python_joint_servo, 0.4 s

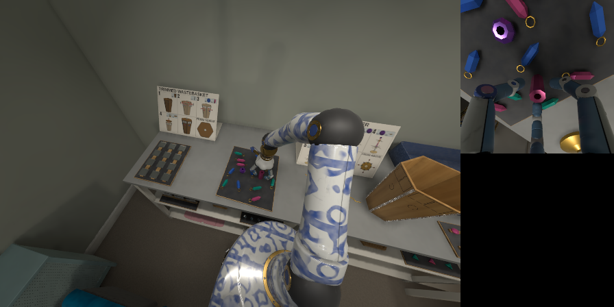R joints -11 40 14 108 -16 34 97, 476 165 882, 0 0 -100, 47 -88 0, 48, tips 0 -31 147, 28 16 147, -28 16 146. Torso joints 591. Base. Head 20 52. Camera 11 177 1608, 58 21 -79, 34 -94 0
arm.servo_j([-0.193, 0.706, 0.237, 1.882, -0.285, 0.587, 1.696])
arm.gripper.move(0.048)
arm.move_thumb(0.000, -0.031, 0.147)
arm.move_index(0.028, 0.016, 0.147)
arm.move_middle(-0.028, 0.016, 0.146)
torso.move(0.591)
base.move(0.000, 0.000, 0.000)
head.move(0.348, 0.908)

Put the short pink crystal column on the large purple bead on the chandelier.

arm.servo_j([-0.200, 0.724, 0.227, 1.884, -0.290, 0.564, 1.701])
arm.gripper.move(0.041)
arm.move_thumb(0.000, -0.028, 0.147)
arm.move_index(0.024, 0.014, 0.146)
arm.move_middle(-0.025, 0.014, 0.146)
